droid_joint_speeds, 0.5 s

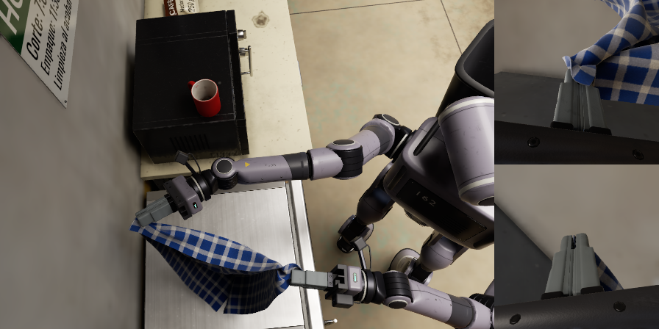R joints 131 -1 121 55 137 26 -66, 696 -514 1395, 95 -30 10, -22 -85 -47, 3. L joints 99 -6 -59 58 -121 23 -79, 584 -180 1381, 56 -81 15, 20 -5 -98, 2. Torso joints 374. Camera 716 -136 2242, -28 -30 -91, -64 76 -6

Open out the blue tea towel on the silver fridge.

[-0.24, 0.31, -0.24, -0.97, 0.55, -0.54, -0.02, 0.94, 0.30, -0.35, 0.31, -0.68, 0.12, -0.32, 0.18, 1.00, 0.000]
